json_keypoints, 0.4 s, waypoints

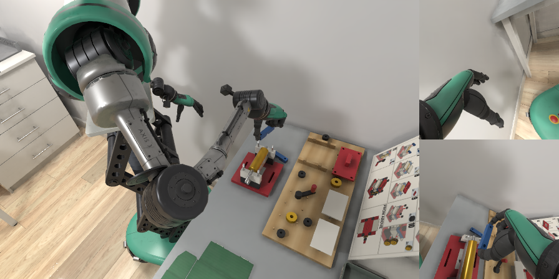R 396 -154 962, 1 0 -100, 87 49 1, 44, tips 15 6 124, 15 86 125, 6 45 63, -10 42 56, -22 42 51. L 185 247 744, 0 0 -100, -100 0 0, 96, tips 15 12 123, 21 -106 124, 4 -106 125, -13 -107 122, -28 -104 102. Base. Camera 126 -722 1579, 10 69 -72, 97 -24 -9
{"right": {"points": [395.2, -153.9, 1081.6, 368.1, -169.6, 961.4, 424.1, -138.1, 961.8], "thumb": [14.9, 6.2, 124.4], "index": [15.0, 85.6, 125.4], "middle": [6.0, 45.2, 62.7], "ring": [-10.0, 42.3, 56.0], "little": [-21.7, 41.7, 50.9]}, "left": {"points": [184.5, 246.3, 864.4, 126.6, 246.7, 744.4, 242.6, 246.4, 744.5], "thumb": [15.0, 12.0, 123.1], "index": [21.1, -105.7, 124.2], "middle": [4.0, -106.2, 125.3], "ring": [-12.5, -106.9, 121.5], "little": [-28.2, -104.4, 102.2]}, "base": [0.0, 0.0, 0.000]}

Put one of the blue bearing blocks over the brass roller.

{"right": {"points": [366.8, -191.6, 1081.7, 342.3, -188.9, 961.7, 390.7, -195.3, 961.6], "thumb": [15.7, 25.0, 123.4], "index": [16.2, 67.5, 124.3], "middle": [6.1, 44.9, 63.1], "ring": [-10.1, 42.5, 55.8], "little": [-21.3, 41.5, 51.2]}, "left": {"points": [184.5, 246.3, 864.4, 126.6, 246.6, 744.4, 242.6, 246.4, 744.5]}}
